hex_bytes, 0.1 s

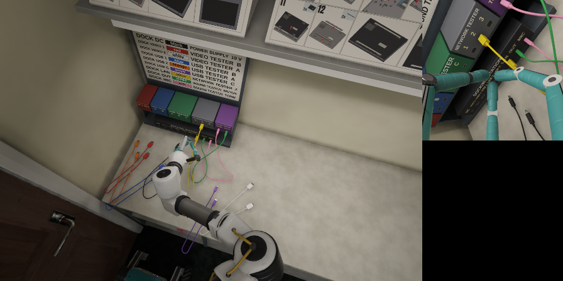R -86 914 470, 18 58 80, -13 82 -56, 8, tips 0 -12 198, 8 5 198, -8 5 197. Base. Camera 1097, 1 88 47, 100 -1 0

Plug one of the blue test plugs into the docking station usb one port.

7508B87707F2843832E37800800800800800800800800800800800800
